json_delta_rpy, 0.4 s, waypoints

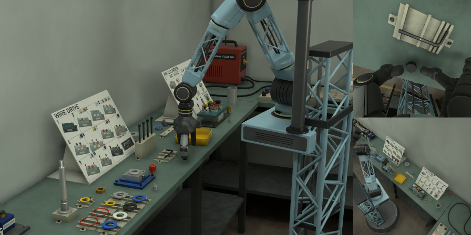R 372 357 21, 0 1 -100, 50 -87 0, 37, tips 0 -31 158, 30 125 156, 0 29 160, -30 122 159. Base. Camera -812 2098 809, 55 -78 -28, -82 -57 -1

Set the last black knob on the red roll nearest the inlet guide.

{"arm": {"position": {"x": -0.1, "y": 0.1, "z": -6.4}, "grip": 0.22, "thumb": {"thumb_x": 0.0, "thumb_y": 2.5, "thumb_z": 0.0}, "index": {"index_x": 0.0, "index_y": 0.9, "index_z": -0.5}, "middle": {"middle_x": 0.0, "middle_y": -2.5, "middle_z": 0.0}, "ring": {"ring_x": 0.0, "ring_y": 3.0, "ring_z": -3.0}}, "base": {"forward": 0.0, "left": -0.1, "turn_left": 0.0}}
